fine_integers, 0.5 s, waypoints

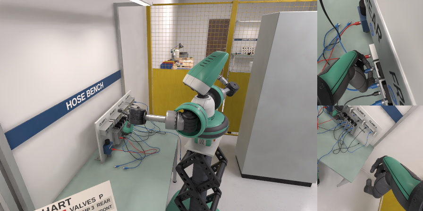R 288 -482 384, 0 0 -100, 91 42 0, 11, tips 17 29 107, 18 65 108, 7 44 74, -10 41 66, -22 39 59. L 603 114 103, 58 -24 -78, 34 -80 50, 0, tips 17 -36 105, 19 -57 107, 7 -45 63, -10 -43 55, -22 -42 50. Base. Camera -275 1049 886, 46 -79 -40, -87 -50 -1
28755,-48229,38379,-16904,-26469,-54,1056,1732,2893,10659,1771,6540,10793,653,4358,7420,-987,4052,6575,-2168,3950,5933,60309,11447,10267,25383,6791,7372,0,1729,-3604,10548,1857,-5662,10731,669,-4494,6286,-977,-4309,5536,-2209,-4176,5015,0,0,0

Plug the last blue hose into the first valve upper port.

28774,-48171,38395,-16905,-26469,-46,1024,1683,2844,10698,1781,6513,10783,649,4362,7433,-985,4029,6495,-2146,3890,5845,60974,11840,10441,25371,6817,7425,45,2092,-5445,9425,2253,-3948,9605,671,-4493,6296,-983,-4316,5506,-2156,-4177,5075,1,3,2
